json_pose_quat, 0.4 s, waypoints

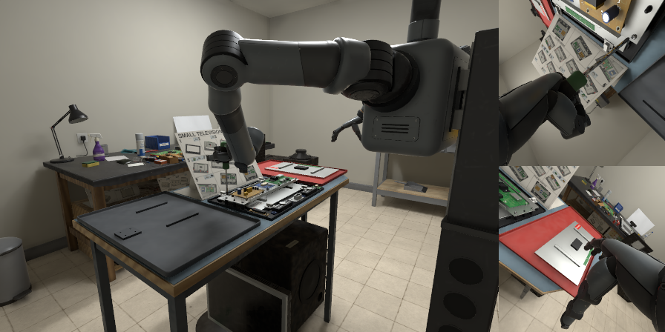R 469 -515 183, 0 0 -100, 98 21 0, 96, tips 17 -26 116, 31 121 114, 6 122 115, -20 122 111. L 646 233 181, 80 57 -20, -52 82 25, 0, tips 23 -35 94, 25 -44 67, 6 -39 65, -13 -36 58. Base. Camera -163 804 370, 70 -68 -22, -70 -72 -1
{"right": {"position": [0.469, -0.515, 0.183], "rotation": [0.000, -0.628, -0.778, -0.001], "gripper": 0.096, "thumb": [0.017, -0.026, 0.116], "index": [0.031, 0.121, 0.114], "middle": [0.006, 0.122, 0.115], "ring": [-0.020, 0.122, 0.111]}, "left": {"position": [0.646, 0.233, 0.181], "rotation": [0.572, -0.140, 0.763, 0.267], "gripper": 0.000, "thumb": [0.023, -0.035, 0.094], "index": [0.025, -0.044, 0.067], "middle": [0.006, -0.039, 0.065], "ring": [-0.013, -0.036, 0.058]}, "base": [0.000, 0.000, 0.000]}

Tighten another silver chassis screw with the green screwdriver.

{"right": {"thumb": [0.016, -0.030, 0.114], "index": [0.030, 0.121, 0.114]}, "left": {"position": [0.626, 0.254, 0.180], "rotation": [0.498, -0.304, 0.714, 0.387], "thumb": [0.023, -0.036, 0.094], "index": [0.025, -0.045, 0.064], "middle": [0.006, -0.041, 0.060], "ring": [-0.013, -0.037, 0.057]}}
